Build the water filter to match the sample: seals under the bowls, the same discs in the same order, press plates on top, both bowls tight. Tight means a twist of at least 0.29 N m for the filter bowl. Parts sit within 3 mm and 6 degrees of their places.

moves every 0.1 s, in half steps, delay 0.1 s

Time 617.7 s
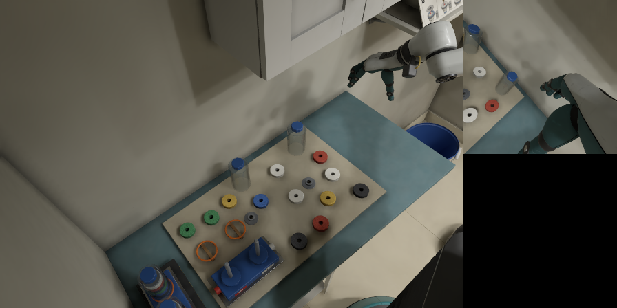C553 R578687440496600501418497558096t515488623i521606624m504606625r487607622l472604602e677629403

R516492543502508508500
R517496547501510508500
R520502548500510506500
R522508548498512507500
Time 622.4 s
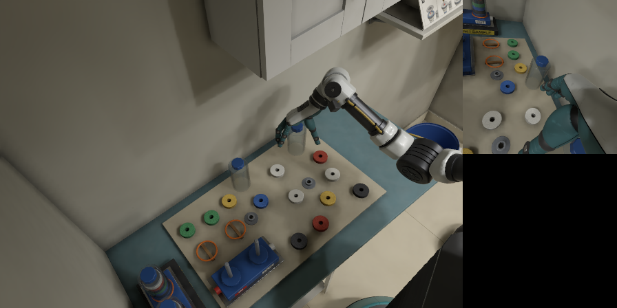C553 R524725425499595469400500503096t515488623i521606624m504606625r487607622l472604602e599705386

B517512559
B519514567
B520516572
B520516572
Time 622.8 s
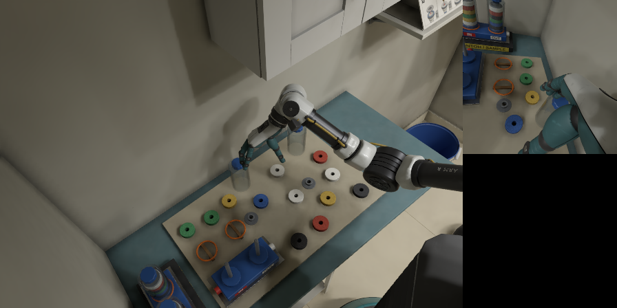C553 R492725406505595469401500486096t515488623i521606624m504606625r487607622l472604602e574705381

B519515571
B518514566
B516513558
B513510547
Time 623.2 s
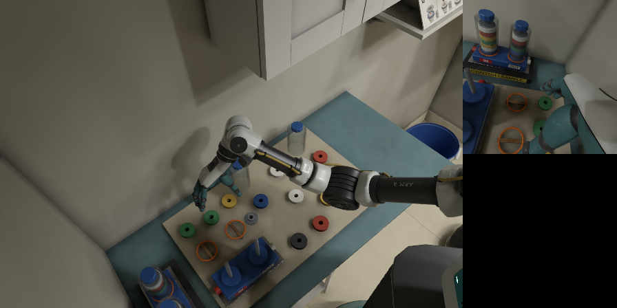C553 R461725374511595471406500465096t515488623i521606624m504606625r487607622l472604602e546705368

B510507534
B506504521
hold
hold
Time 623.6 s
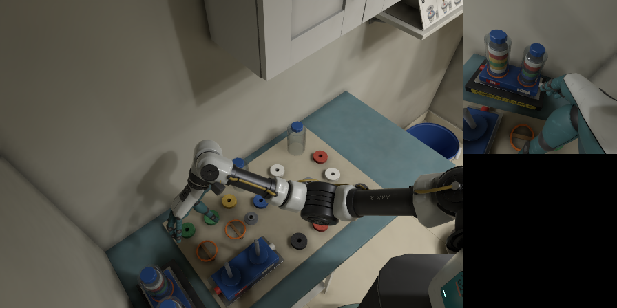C553 R447725356515595473411500455096t515488623i521606624m504606625r487607622l472604602e533705359

hold
hold
hold
hold
